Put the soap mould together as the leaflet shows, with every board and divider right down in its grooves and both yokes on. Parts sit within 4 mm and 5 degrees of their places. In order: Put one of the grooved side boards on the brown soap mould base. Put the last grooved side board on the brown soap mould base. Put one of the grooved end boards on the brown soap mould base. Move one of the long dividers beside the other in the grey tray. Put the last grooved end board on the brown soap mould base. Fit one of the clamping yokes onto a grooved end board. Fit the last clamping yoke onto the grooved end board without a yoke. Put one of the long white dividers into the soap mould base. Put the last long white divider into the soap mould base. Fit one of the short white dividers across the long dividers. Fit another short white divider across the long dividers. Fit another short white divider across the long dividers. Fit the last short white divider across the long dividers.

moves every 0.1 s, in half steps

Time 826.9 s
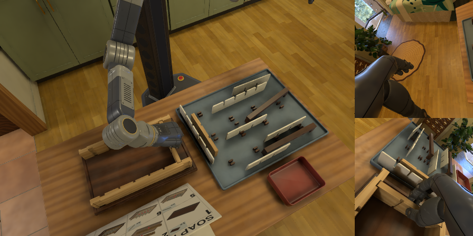C559 R484672330502600503590497543007t516536624i524558625m506557625r490543556l478542551e445631386 L597624448500600500417500555096t515512623i521394624m504394625r487393622l472396602e557640492

hold
R499500503
hold
hold
Ri498489496m499491497
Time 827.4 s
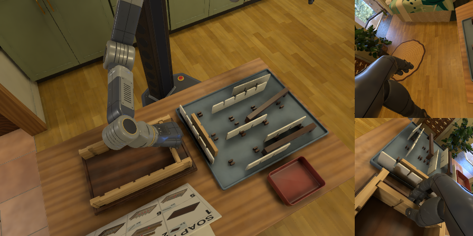C559 R484672330502600503590497543007t516536624i523558625m506558626r490543556l478542551e445631386 L597624448500600500417500555096t515512623i521394624m504394625r487393622l472396602e557640492

Rt501518493i498490496m499492497
Rt500509497i499495498m500496498
Rt500499500i500501500m500500499
Rt500499500i500502500m500502500
Rt500497500i500503500m500503500
Rt500497500i500504500m500504500
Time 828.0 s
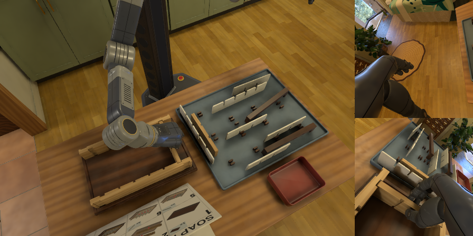C559 R484672330502600503590497543012t515533625i523561625m506560625r490543556l478542551e445631386 L597624447500600500417500555096t515512623i521394624m504394625r487393622l472396602e557640492

Rt500494500i500505500m500505500r500498502l500499502
Rt500496500r500499504l500499503
Rr500497505l501497504
Rr500499506l501499505
